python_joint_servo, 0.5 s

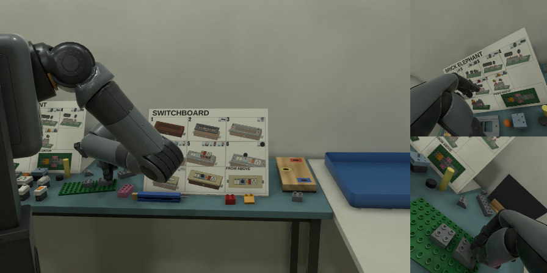R joints -17 39 -17 120 3 -59 46, 463 -317 799, 5 -1 -100, 98 -21 5, 0, tips 17 41 124, 24 52 125, 6 50 124, -13 40 66. L joints 95 37 -79 82 -114 72 -109, 601 -58 1045, 0 0 -100, -100 0 0, 96, tips 17 13 122, 29 -106 123, 6 -107 125, -18 -107 121. Torso joints 672. Base. Camera -830 -178 1286, 89 -36 -27, -38 -92 -3
right.servo_j([-0.294, 0.681, -0.298, 2.096, 0.055, -1.031, 0.805])
right.gripper.move(0.000)
right.move_thumb(0.017, 0.041, 0.124)
right.move_index(0.024, 0.052, 0.125)
right.move_middle(0.006, 0.050, 0.124)
right.move_ring(-0.013, 0.040, 0.066)
left.servo_j([1.654, 0.638, -1.387, 1.438, -1.993, 1.265, -1.906])
left.gripper.move(0.096)
left.move_thumb(0.017, 0.013, 0.122)
left.move_index(0.029, -0.106, 0.123)
left.move_middle(0.006, -0.107, 0.125)
left.move_ring(-0.018, -0.107, 0.121)
torso.move(0.672)
base.move(0.000, 0.000, 0.000)

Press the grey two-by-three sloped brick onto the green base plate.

right.servo_j([-0.299, 0.673, -0.319, 2.069, 0.051, -1.028, 0.803])
right.move_thumb(0.023, 0.078, 0.101)
right.move_index(0.022, 0.030, 0.114)
right.move_middle(0.006, 0.033, 0.113)
right.move_ring(-0.013, 0.040, 0.061)
left.servo_j([1.654, 0.634, -1.386, 1.427, -1.990, 1.264, -1.913])
torso.move(0.671)
